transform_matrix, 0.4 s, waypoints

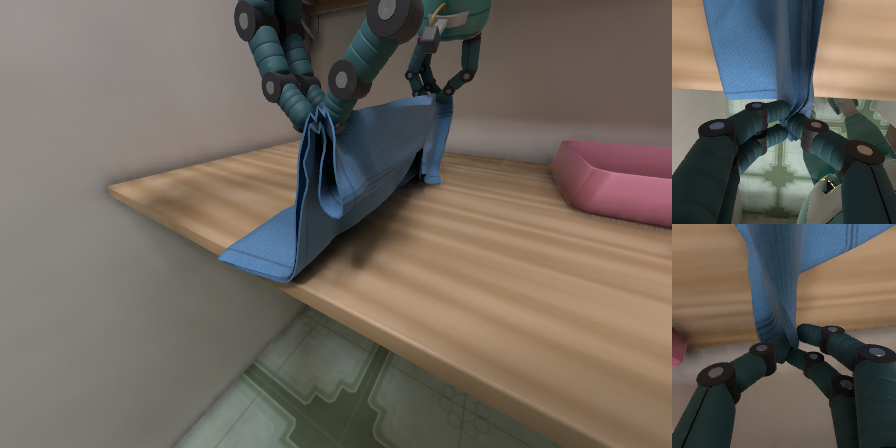R 635 -208 945, 49 -28 -83, 58 81 8, 0, tips 0 -4 145, 12 18 145, -12 7 148. L 351 -2 942, 2 4 -100, -59 -81 -5, 0, tips 0 11 145, 12 -3 146, -12 -3 146. Base. Head -3 30. Camera 188 -5 948, 86 -4 -50, -5 -100 0
right matrix: -0.646 0.584 0.492 0.635 0.520 0.808 -0.276 -0.208 -0.559 0.077 -0.826 0.945; gripper: 0.000; thumb: 0.000 -0.004 0.145; index: 0.012 0.018 0.145; middle: -0.012 0.007 0.148
left matrix: 0.809 -0.587 0.025 0.351 -0.588 -0.808 0.043 -0.002 -0.005 -0.049 -0.999 0.942; gripper: 0.000; thumb: 0.000 0.011 0.145; index: 0.012 -0.003 0.146; middle: -0.012 -0.003 0.146
base: 0.000 0.000 0.000
head: -0.051 0.525

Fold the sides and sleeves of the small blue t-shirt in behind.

right matrix: -0.668 0.581 0.466 0.628 0.544 0.808 -0.226 -0.230 -0.507 0.102 -0.856 0.919; thumb: 0.000 0.005 0.141; middle: -0.012 -0.004 0.144
left matrix: 0.810 -0.584 0.056 0.344 -0.587 -0.806 0.080 -0.027 -0.001 -0.098 -0.995 0.917; thumb: 0.000 -0.012 0.132; index: 0.012 0.014 0.136; middle: -0.012 0.014 0.136
